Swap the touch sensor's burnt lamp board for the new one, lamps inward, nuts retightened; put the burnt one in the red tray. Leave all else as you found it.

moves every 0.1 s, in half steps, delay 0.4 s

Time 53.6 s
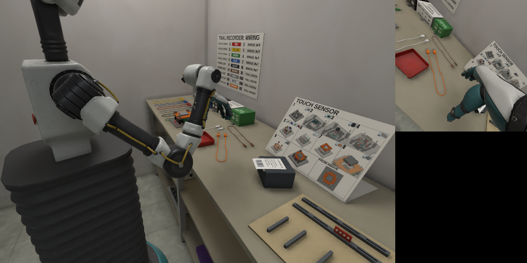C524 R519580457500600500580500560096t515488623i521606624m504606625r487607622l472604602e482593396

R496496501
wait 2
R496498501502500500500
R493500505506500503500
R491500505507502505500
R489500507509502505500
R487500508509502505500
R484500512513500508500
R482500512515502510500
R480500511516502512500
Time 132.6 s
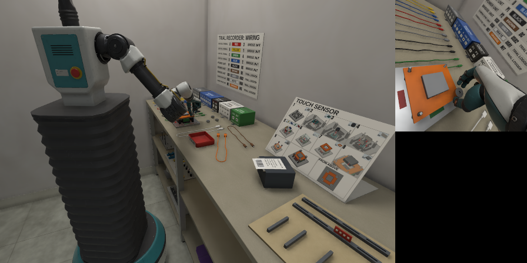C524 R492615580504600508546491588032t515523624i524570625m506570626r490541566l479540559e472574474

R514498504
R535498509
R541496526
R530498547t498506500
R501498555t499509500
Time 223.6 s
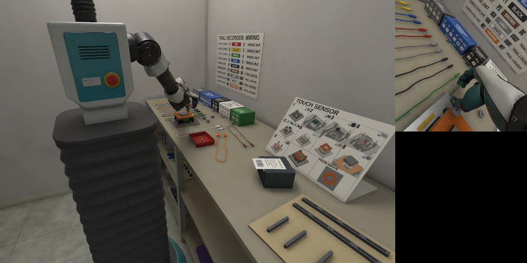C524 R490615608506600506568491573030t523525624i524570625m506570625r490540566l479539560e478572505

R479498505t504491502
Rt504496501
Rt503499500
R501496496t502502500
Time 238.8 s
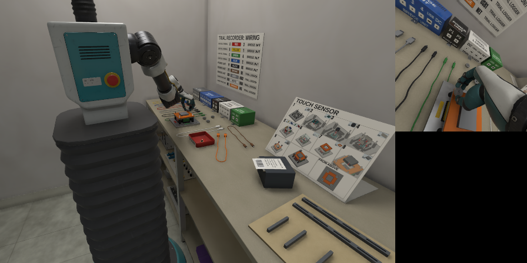C524 R483615600499600500599501516017t511529624i525561625m506563625r490543556l478541551e464570512

R496494497500524500500t502500500i501500500m500499500
Rt502498500i500502500m500502500
Rt502496500i500504500m500504500
Rt502493500i500509500m500507500r500499502l500500501
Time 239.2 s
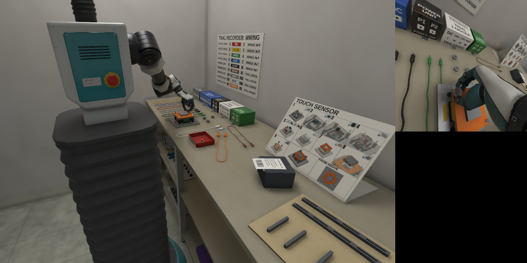C524 R483615600500600500597500477017t510529624i524561625m506561625r490543556l478541551e454558524

Rt503495501i499509500m500508500r500499504
Rt503498501i499504500m500505500l501498505
Rt502501500m500501500r500499506l500499503
R501496496l501498504
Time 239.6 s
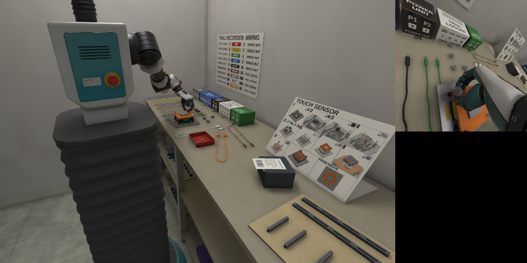C524 R482615600500600500596500471026t511525624i525566626m506566625r490542556l478541551e451553527

Rt501501500r500499505l501498503
Rr500500502l501499503
Rr500500502
hold
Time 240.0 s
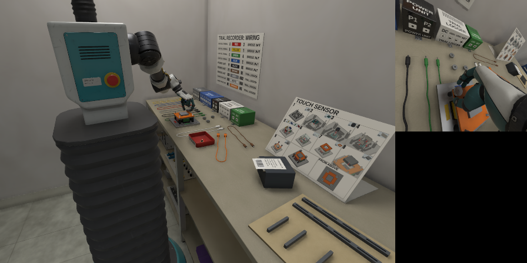C524 R482615600500600500596500471032t514523624i524571626m506571625r490541562l478540555e451553527

R499494496500498500500l500500501
R499494496500482500500
R501494496500464500500
R501496494500452500500
R501494494502450500500
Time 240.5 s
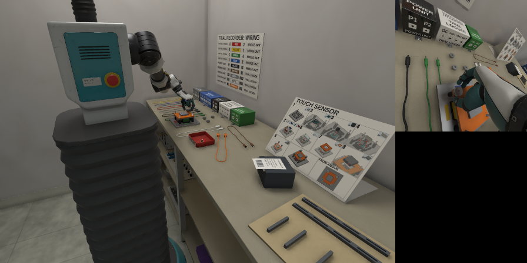C524 R482615600500600500596500471031t515524625i524571626m506570625r490540566l479539559e451553527

R499494496502442500500
R499494496500424500500
R498494498500404500500
R501494496500392500500
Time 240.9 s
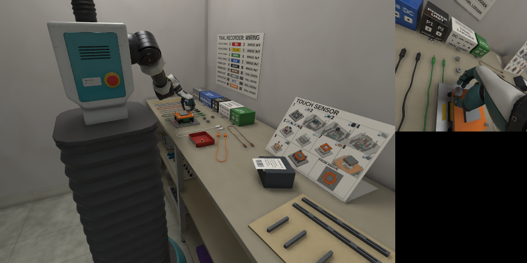C524 R483614600500600500600500500031t515524625i524571626m506570625r490540566l479539559e458564518

R500492498502386500500
R500494498502382500500
R498496498502384502500
R498496498500392502500
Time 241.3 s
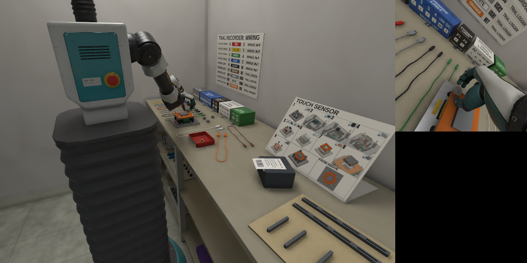C524 R483614600500600499582500557031t515524625i524570626m506570625r490540566l479539559e473573505

R498496498500400502500
R498498500502410502500
R500498500502418502500
R502498500500424502500
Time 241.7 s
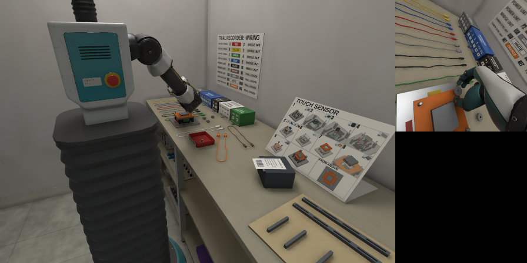C524 R483614600501600499518500598031t515524625i524570626m506570625r490540566l479539559e495568496

R502498500500426502500
R500498500500426502500
R500496500500426502500
R498496500500440502500t500506500i500494500m500495500
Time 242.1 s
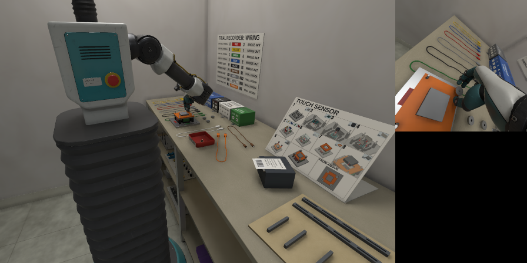C524 R482614599501600500466500594031t515524625i524570626m506570625r490540566l479539559e503561497

R496496499500468502500
R496496497500490500500t500506500i500494500m500495500
Rt500500499i500494500m500495500
Ri500494500m500495500
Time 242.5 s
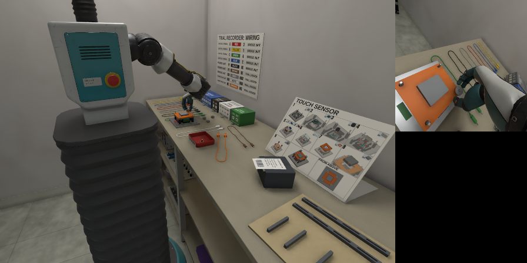C524 R483614600500600500422500563029t515525625i524569626m506569625r490540566l479539559e499555507

R499496496t500502500i499498500m500499500
Rt501507499i499497499m500499499r500500499l500501500
Rt501512498i499496498m500497498r500500497l500501498
R501496496500516500500l501500497
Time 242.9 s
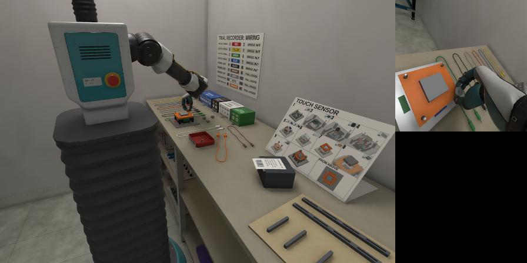C524 R483614600500600500419500559021t515527625i524563626m506564626r490540566l479539559e497555509

R501496496500542498500i499494498m500495498r500500497l501500497
R501496496500564498500r500500497l501501498
R498496498500572500500l500500498
R500496498502576500500t503509498r500500497l500500498
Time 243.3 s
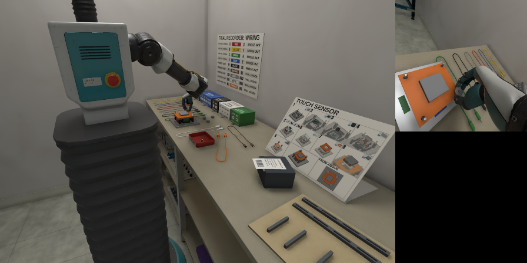C524 R483614600500600500420500560019t515529625i524563626m506563625r490540564l479539558e498555509

R500496500502576500500
R500498498502580500500i499496499m499492497r499500497l500501498
R500498498500588500500
R502498498500594498500t506508498r500501498l500501498
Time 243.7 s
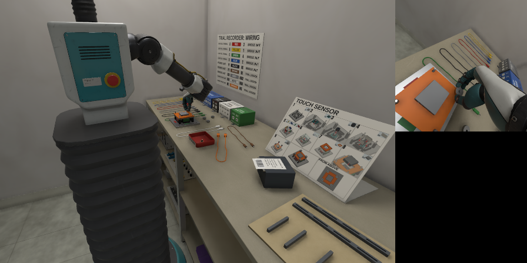C524 R482614600500600499452501587017t513530624i524561625m507565626r491540561l479540555e503557501

R502498498498604498500
R502498498498614498500
R498498498500616500500t507508498i498493498m500494498r499501499l500501499
R496498497500618498500t507509498i498493498m500497499
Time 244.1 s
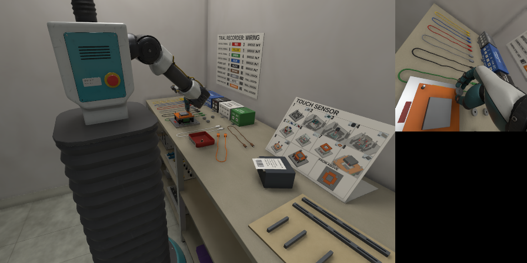C524 R482614600499600500506500600017t512531624i525561625m506565626r490540558l479540553e500565496

R496498497498616498500
R494498499498612498500m500499500r500502499
R494498501498594498500
R496498499500572500500
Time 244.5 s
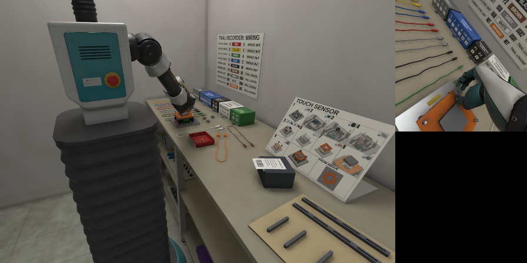C524 R483614600499600500573500568017t514530624i524563626m506561624r490542557l478541551e481573501

R496498501500556500500
R497498504500552500500
R497496504500544500500t507505500i499496499
R498496502500526500500t499502500i500499500
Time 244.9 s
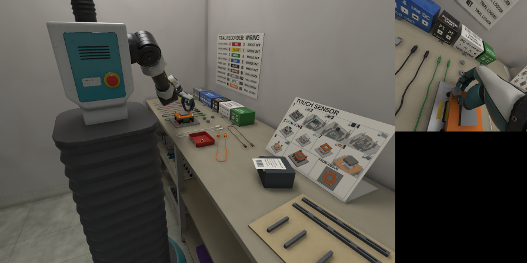C524 R483614599500600500600500500015t509531624i524563626m506560624r490543556l478542551e458565518

Rt498499499i500502500m500500499
Rt499497499i500504500m500502499
R498496498502500502500t501493500i500509500m500507500r500499501l500499501
Rt504493500i500507499m500508500r500500503
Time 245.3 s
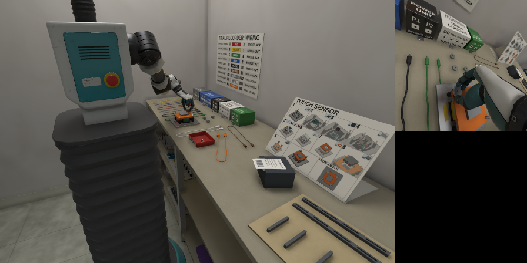C524 R483614600501600499596499472017t511530624i524562626m506561625r490543556l478542551e452555526

Rt505497501i500503500m500507501r500499504l501498505
Rm500502501r500497505l501499504
Ri500499500r500498506
Rt501500500m500499500r500500503l501499503
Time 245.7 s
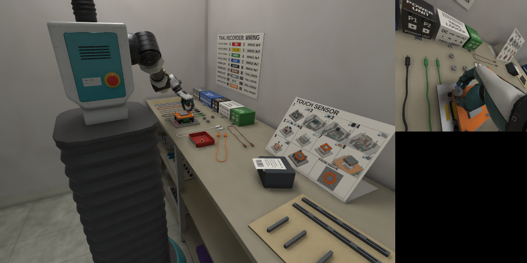C524 R482614600500600500596500471027t509525624i524569626m506566625r490543556l478541551e450552528

Rt501500500r500501503
Rr500500502l500499502
Rl500500502
Rr500499501
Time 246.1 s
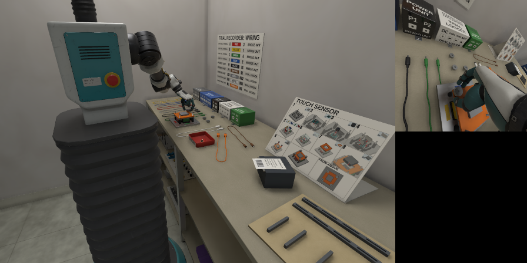C524 R482615600500600500596500471031t514524624i524570626m506570626r490541563l479539556e451553527

R499484494
R499468496500498500500
R501464496500482500500
R502470498500460500500
R500476498500444500500
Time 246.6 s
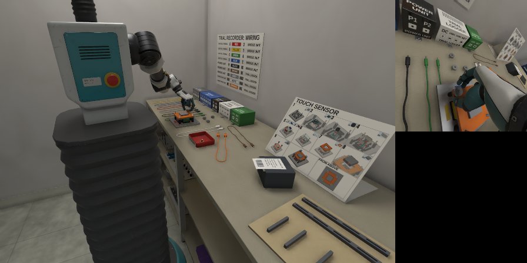C524 R482614600500600500596500471031t515523624i524570625m506570625r490540566l479539559e451553527

R500474502500432500500
R503472508500412500500
R506470517502394500500
R507478525502382500500
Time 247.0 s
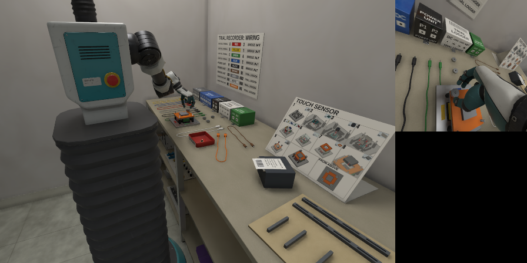C524 R483609600500600500599500488031t515523624i524570625m506570625r490540566l479539559e455559523

R508486531500384500500
R508492531500392500500
R506494527502414502500
R502494514502450502500
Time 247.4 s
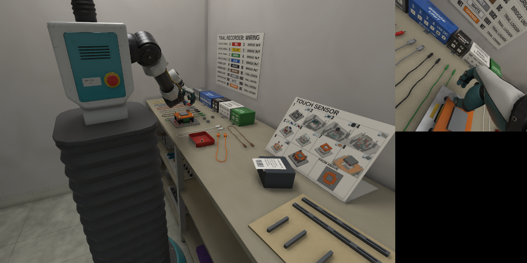C524 R484604604500600500582500558031t515523624i524570625m506570625r490540566l479539559e473570510

hold
hold
hold
hold
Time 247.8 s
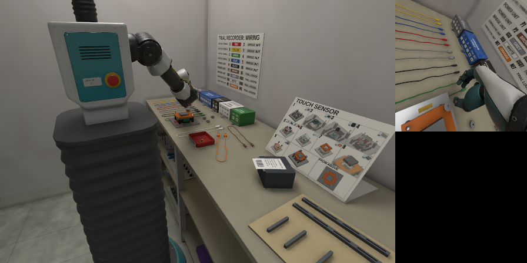C524 R485603609501600500535500594031t515523624i524570625m506570625r490540566l479539559e487566506

hold
R500498500
R500500500
R500500500
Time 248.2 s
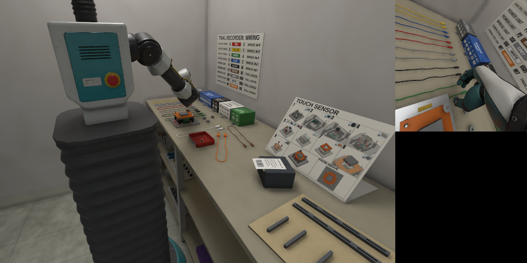C524 R485603609500600500534500594031t515523624i524570625m506570625r490540566l479539559e487566506

hold
hold
R498496498
B504501494
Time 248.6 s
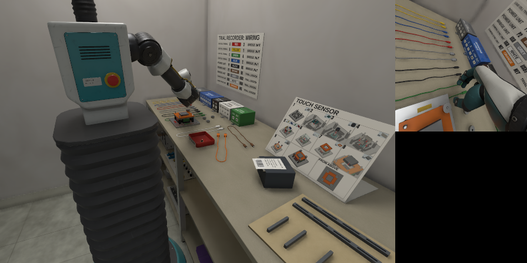C524 R485604610500600500534500594031t515523624i524570625m506570625r490540566l479539559e487566506

B512504481
B522506464
B531508448
B537510438
B541511432
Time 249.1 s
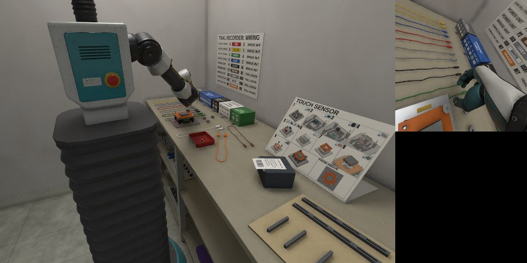C524 R486604610500600500535500594031t515523624i524570625m506570625r490540566l479539559e487566507

B540510434
B538509438
B531508449
B521506463
